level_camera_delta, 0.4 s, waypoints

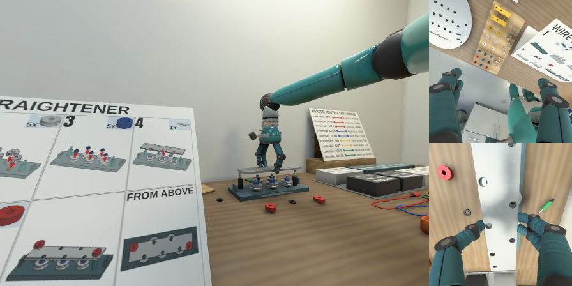R 205 109 527, 1 100 0, -31 0 95, 52, tips 0 -34 145, 12 34 147, -12 34 147. L -464 -175 8, 0 100 0, 75 0 66, 126, tips 0 75 145, 12 -74 147, -12 -74 147. Base. Head -41 2. Camera 201, 0 4 100, 100 0 0

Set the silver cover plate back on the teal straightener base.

R498499506500501501485t500527491i500477494m500477494 L500499500500500500500 B500500500 E501500
